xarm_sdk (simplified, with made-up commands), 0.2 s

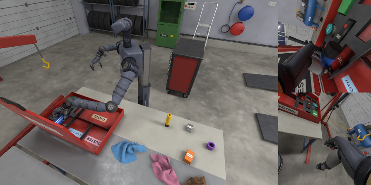R 365 -280 183, 0 0 -100, 92 39 0, 79, tips 15 -1 124, 21 94 126, 4 94 125, -13 95 122, -27 93 108. L 690 296 90, 30 37 -88, -77 64 0, 40, tips 15 -18 124, 20 -73 125, 4 -75 125, -12 -71 121, -28 -72 109. Base. Camera 238 1092 982, -19 -71 -67, -97 26 1
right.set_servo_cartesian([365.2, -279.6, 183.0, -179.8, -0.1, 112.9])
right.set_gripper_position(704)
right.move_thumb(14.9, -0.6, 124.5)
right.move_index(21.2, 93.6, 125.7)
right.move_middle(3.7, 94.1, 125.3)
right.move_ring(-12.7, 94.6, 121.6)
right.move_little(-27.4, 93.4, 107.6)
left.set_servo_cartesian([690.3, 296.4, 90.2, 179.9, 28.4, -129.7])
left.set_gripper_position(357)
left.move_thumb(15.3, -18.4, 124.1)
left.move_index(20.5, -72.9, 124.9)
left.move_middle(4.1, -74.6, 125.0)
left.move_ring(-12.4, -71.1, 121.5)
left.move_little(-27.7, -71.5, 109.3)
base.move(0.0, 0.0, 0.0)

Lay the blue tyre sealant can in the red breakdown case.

right.set_servo_cartesian([364.8, -279.8, 183.3, -179.9, -0.1, 112.9])
right.set_gripper_position(705)
right.move_thumb(15.0, -0.4, 124.5)
right.move_index(21.1, 93.8, 125.7)
right.move_middle(3.8, 93.8, 125.3)
right.move_ring(-12.6, 94.8, 121.6)
right.move_little(-27.9, 95.8, 106.5)
left.set_servo_cartesian([691.0, 296.5, 76.8, 179.6, 30.6, -130.3])
left.set_gripper_position(226)
left.move_thumb(14.7, -46.4, 116.1)
left.move_index(19.5, -58.8, 121.3)
left.move_middle(4.6, -64.7, 122.2)
left.move_ring(-12.3, -67.4, 120.6)
left.move_little(-27.6, -71.4, 109.3)
